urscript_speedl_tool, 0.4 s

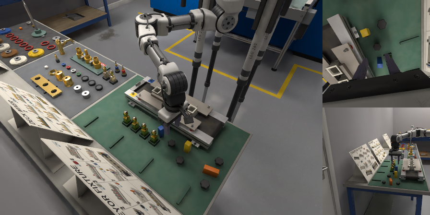R 42 598 455, 0 100 0, -70 0 -71, 48. Base. Camera 715, 0 73 69, 100 0 0

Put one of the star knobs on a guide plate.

speedl(in_tool([0.019, 0.013, 0.068, 0.00, 0.00, -0.61]), a=5)
rq_move(143)
set_base([0.000, 0.000, 0.000])
